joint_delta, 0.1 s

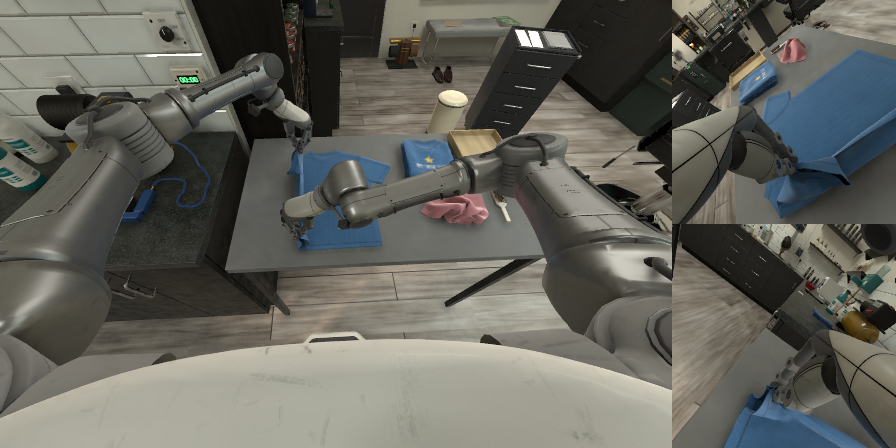R joints 66 38 -89 121 51 -33 17, 454 91 61, 0 16 -99, 0 99 16, 0, tips 17 42 135, 26 53 135, 4 51 135, -11 51 132. L joints 74 33 -64 63 104 -69 -52, 749 87 121, 0 10 -100, 1 100 10, 0, tips 18 -46 135, 27 -56 136, 7 -49 134, -11 -52 132. Torso joints 748. Base. Camera 127 -4 613, 54 -3 -84, -5 -100 0

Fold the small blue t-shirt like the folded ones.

Rt505539480i492479489m502489493r500501500 Lt505461479i492525487m498509494r500499500 B500500500
